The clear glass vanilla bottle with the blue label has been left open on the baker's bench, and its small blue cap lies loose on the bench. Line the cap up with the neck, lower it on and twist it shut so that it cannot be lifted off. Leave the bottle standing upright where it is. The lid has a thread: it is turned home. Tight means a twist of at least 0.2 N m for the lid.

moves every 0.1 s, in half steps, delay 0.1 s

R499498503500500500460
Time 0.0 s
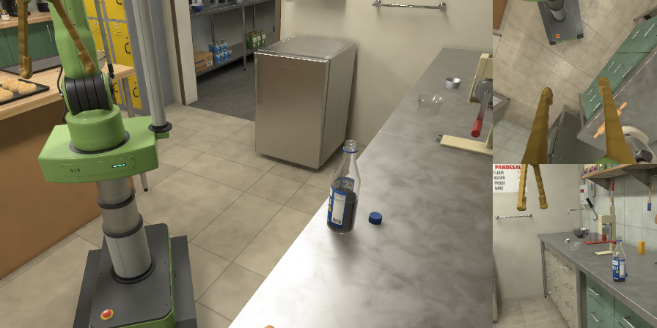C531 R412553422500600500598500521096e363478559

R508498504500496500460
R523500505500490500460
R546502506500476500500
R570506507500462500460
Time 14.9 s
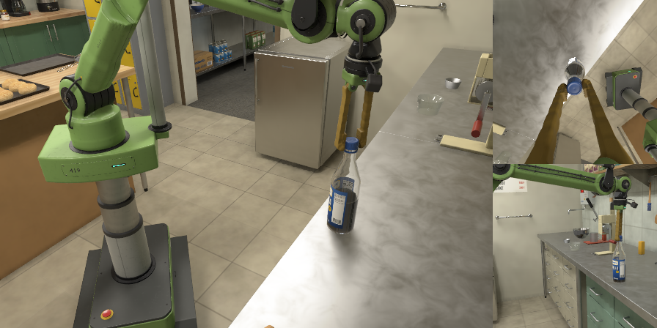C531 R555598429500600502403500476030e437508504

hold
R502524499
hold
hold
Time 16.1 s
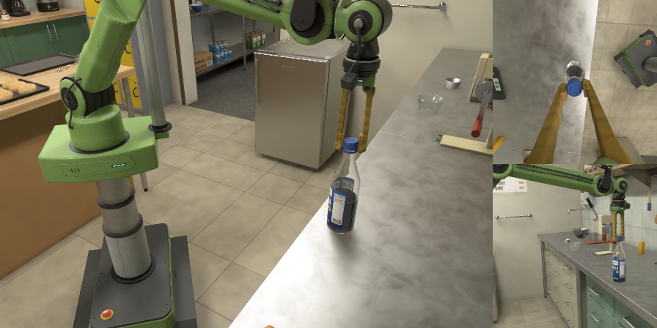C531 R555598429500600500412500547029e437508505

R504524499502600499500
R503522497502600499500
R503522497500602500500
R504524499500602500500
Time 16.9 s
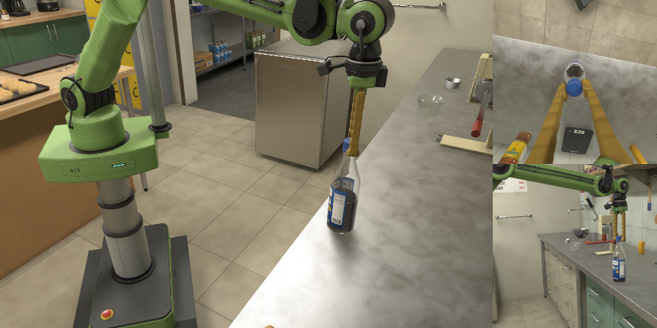C531 R556599428500600500535500594029e437509504

R499522498500600500500
R499524498500600500500
R500524500500600500500
R500526500500600500500
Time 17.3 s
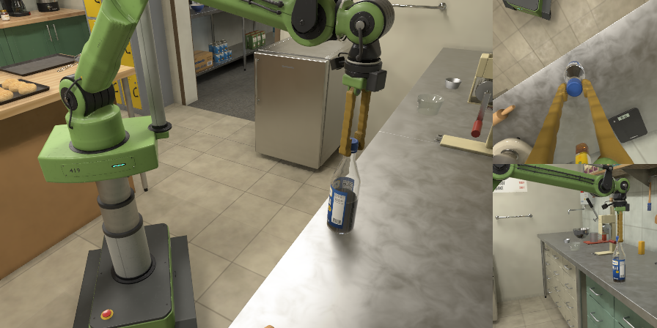C531 R555599427500600500588500548029e437509504

R500528500500602500500
R500530500500600500500
R501532502500600500500
R501534502500600500500
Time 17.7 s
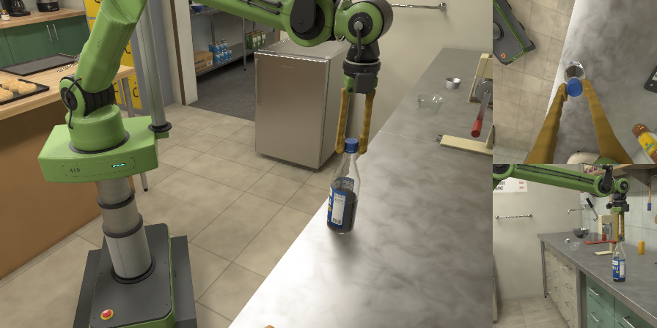C531 R555599427500600500597500477029e437508504

R501534502500600500500
R503534501501600502500
R503532501501594502500
R503532501501584502500
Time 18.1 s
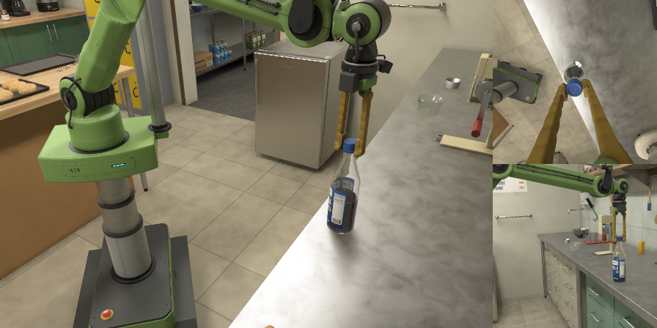C531 R554599428500600501554500416029e436508504

R503532503498572501500
R504532501499562503500
R504530501501550502500
R504528501501538502500
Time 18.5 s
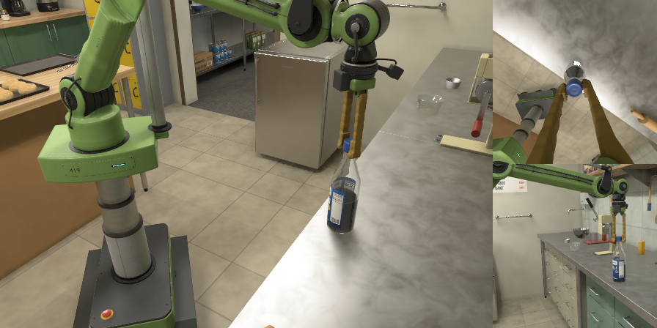C531 R554600428500600500517500401029e436508504

R503518501498522501500
R501510502
R499502504
R499494504500502500500
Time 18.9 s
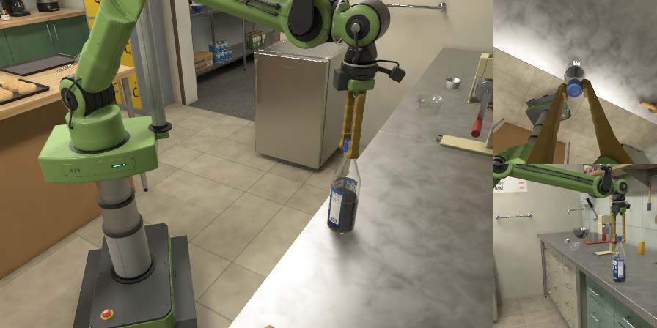C531 R554600428500600500511500401029e436507505

hold
R499492503
hold
hold
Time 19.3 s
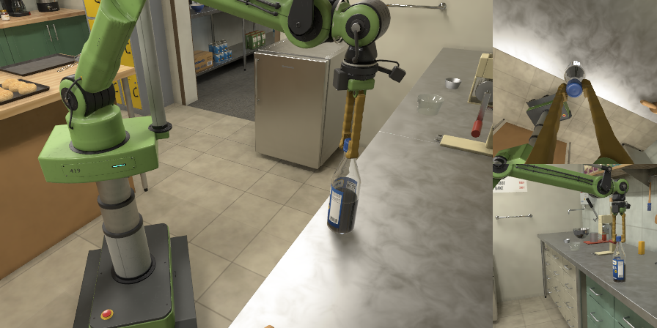C531 R554600428500600500510500401029e436507505

hold
R499494504500500500523
hold
hold
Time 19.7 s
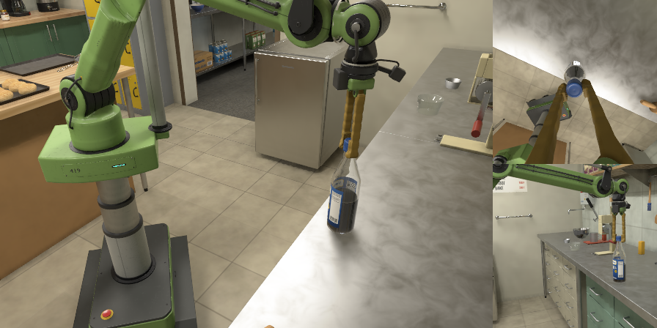C531 R554600428500600500510500401031e436507505

R501496502
hold
hold
R499496503
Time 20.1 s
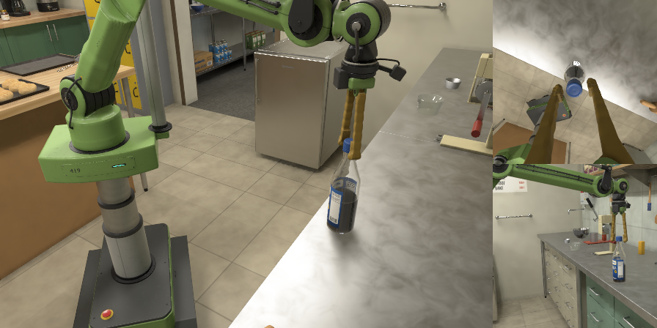C531 R554599428500600500510500401052e436507505

R499488503
R499474503
R499452503
R496432506
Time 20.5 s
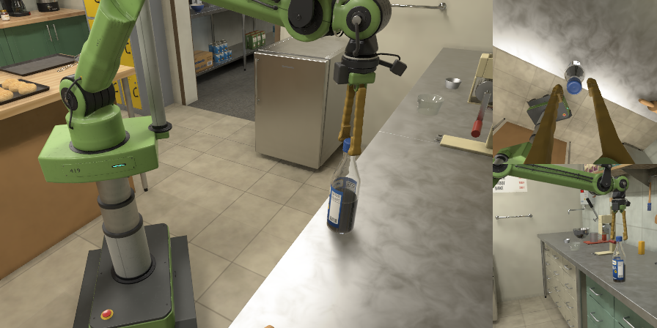C531 R554594428500600500510500401052e435506505

R478424518
R459428530
R445450539
R441474540
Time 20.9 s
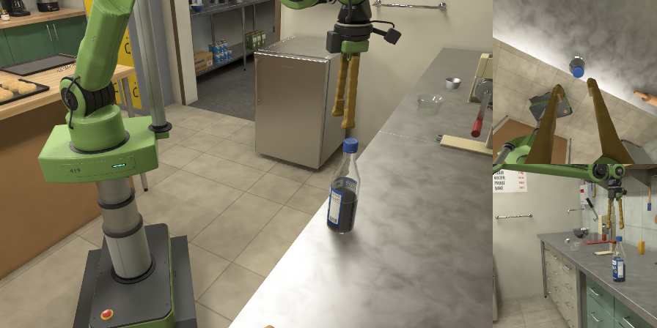C531 R547580433500600500510500401052e427499511

R452490534
R469494523
R487498511
hold
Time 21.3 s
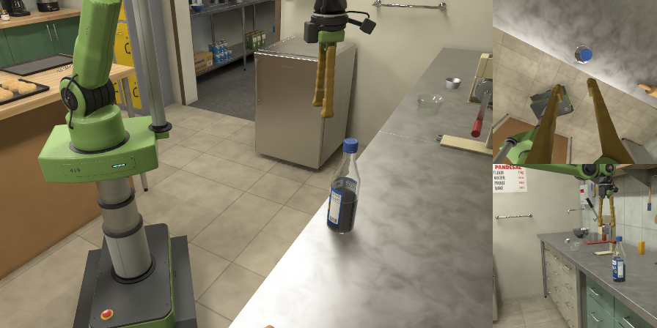C531 R540579437501600500510500401052e420494515

hold
hold
R499498504
hold
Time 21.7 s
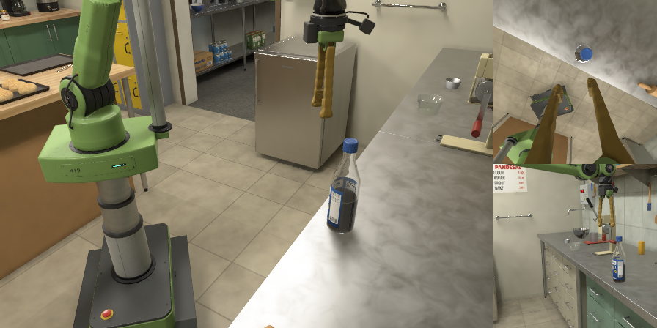C531 R539579437500600500510500401052e420494515

hold
hold
hold
hold
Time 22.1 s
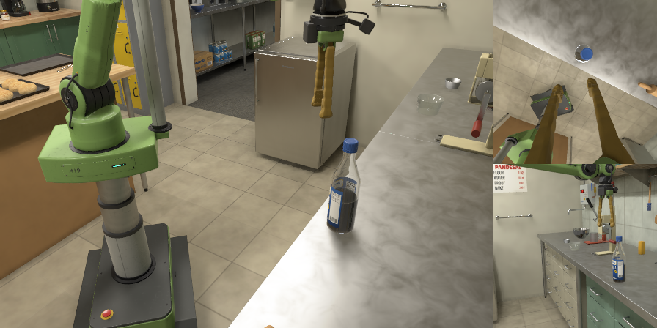C531 R539579437500600500510500401052e420494515

hold
hold
hold
hold
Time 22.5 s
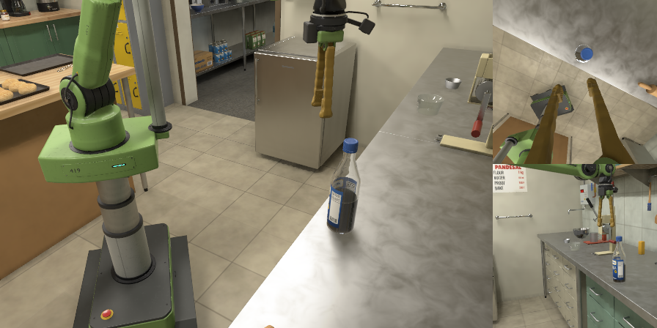C531 R539579437500600500510500401052e420494515

done
